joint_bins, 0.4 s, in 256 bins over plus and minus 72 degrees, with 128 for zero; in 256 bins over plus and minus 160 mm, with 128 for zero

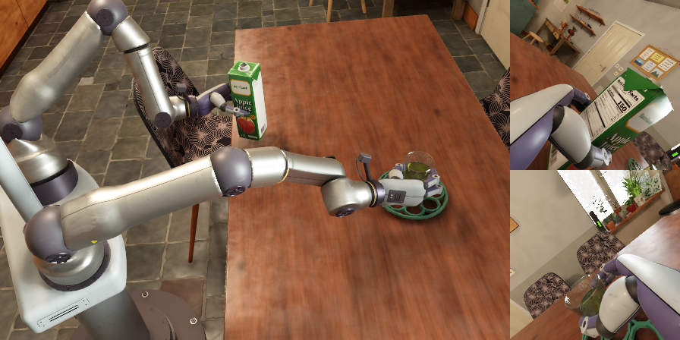R joints 13 67 57 3 -25 57, 842 -399 844, 85 44 -29, 46 -89 0, 54, tips 16 13 136, 25 83 138, 6 83 138, -11 28 71. L joints -19 53 126 6 -78 65, 599 25 907, 59 -79 -14, -80 -60 -1, 62, tips 15 -9 137, 26 -87 138, 6 -88 138, -15 -89 134. Camera 128 -947 1697, 31 65 -70, 86 -50 -8

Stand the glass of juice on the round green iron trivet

129 131 127 126 126 130 96 128 128 128 128 128 128 128 128 128 128 128 128 128 128 128 128 128 128 114 129 128 128 128 128 128 128 128 128 128 128 128
